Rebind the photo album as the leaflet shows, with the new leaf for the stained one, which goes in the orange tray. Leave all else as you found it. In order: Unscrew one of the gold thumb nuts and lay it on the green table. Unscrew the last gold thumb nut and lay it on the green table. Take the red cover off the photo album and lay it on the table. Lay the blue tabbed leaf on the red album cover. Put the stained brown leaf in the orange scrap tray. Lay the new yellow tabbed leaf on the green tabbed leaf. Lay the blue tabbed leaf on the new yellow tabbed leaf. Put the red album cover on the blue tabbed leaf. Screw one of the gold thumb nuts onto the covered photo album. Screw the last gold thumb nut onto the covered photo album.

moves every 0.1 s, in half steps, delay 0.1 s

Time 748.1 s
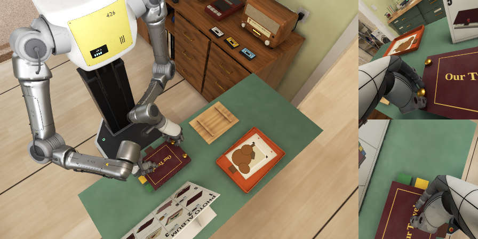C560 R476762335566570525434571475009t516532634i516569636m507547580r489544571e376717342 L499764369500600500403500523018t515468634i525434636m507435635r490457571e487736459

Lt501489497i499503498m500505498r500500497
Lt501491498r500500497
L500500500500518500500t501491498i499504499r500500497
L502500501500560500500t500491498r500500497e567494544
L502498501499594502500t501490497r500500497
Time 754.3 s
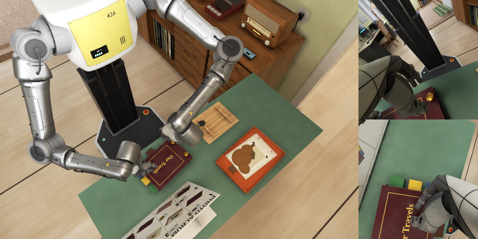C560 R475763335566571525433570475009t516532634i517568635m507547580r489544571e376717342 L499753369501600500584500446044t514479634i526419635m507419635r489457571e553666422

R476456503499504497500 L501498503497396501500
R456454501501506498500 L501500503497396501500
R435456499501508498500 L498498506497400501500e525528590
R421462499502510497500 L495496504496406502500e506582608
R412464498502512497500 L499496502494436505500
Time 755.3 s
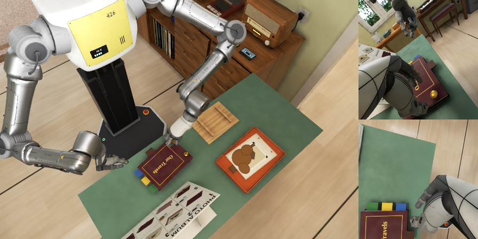C560 R444742333572567515434574486010t516532634i516570636m507547581r489544571e344710345 L503752368497600496571505570044t514479634i526419635m507419635r489457571e563681462

R484492501 L545490495485470507500
L545492495485470507500
L543492493485468507500
L543492493485468507500
R499498502498502499500 L543492493485468507500
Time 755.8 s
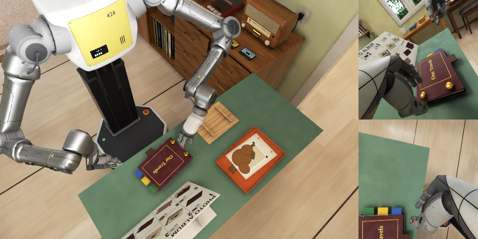C560 R439741333573567514434574488010t516532634i516570636m507547581r489544571e339708346 L514750366493598484550517585044t514479634i526419635m507419635r489457571e560689477

L542492495485470507500
R499500502500500500500 L539492496487472505500
L535492495489474505500
L524496497492480504500
L516498499494488501500
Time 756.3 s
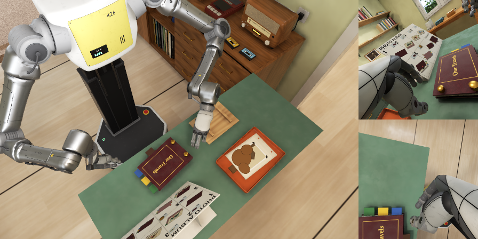C560 R439741333573567514434574488010t516532634i516570636m507547581r489544571e339708346 L526747363493595470523531592044t514479634i526419635m507419635r489457571e551700487

L507498500
L500498500498498499500
R501498503 L499498502
hold
hold
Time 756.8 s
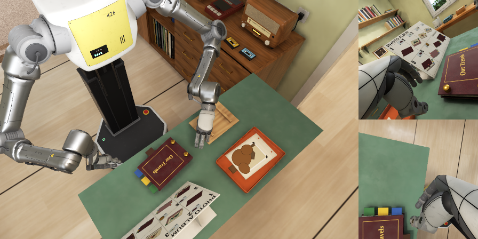C560 R439741333573567514434574488010t516532634i516570636m507547581r489544571e339708346 L529747362494594466515534593044t514479634i526419635m507419635r489457571e548703489

hold
L497498501
L496498499
hold
hold
hold
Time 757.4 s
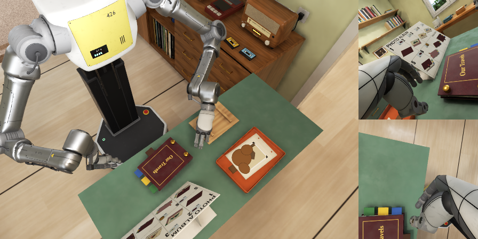C560 R439741333573567514434574488010t516532634i516570636m507547581r489544571e339708346 L529747362495594466516534593044t514479634i526419635m507419635r489457571e548703489

hold
hold
hold
hold
hold
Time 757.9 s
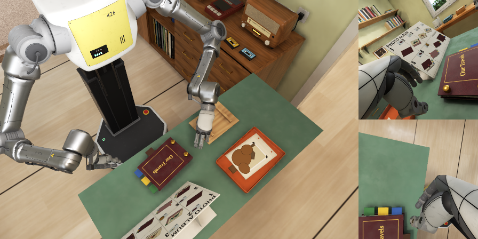C560 R439741333573567514434574488010t516532634i516570636m507547581r489544571e339708346 L529747362495594466516534593044t514479634i526419635m507419635r489457571e548703489

hold
hold
hold
hold
hold
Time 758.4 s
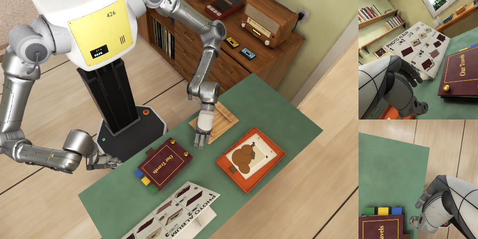C560 R439741333573567514434574488010t516532634i516570636m507547581r489544571e339708346 L529747362495594466516534593044t514479634i526419635m507419635r489457571e548703489

done
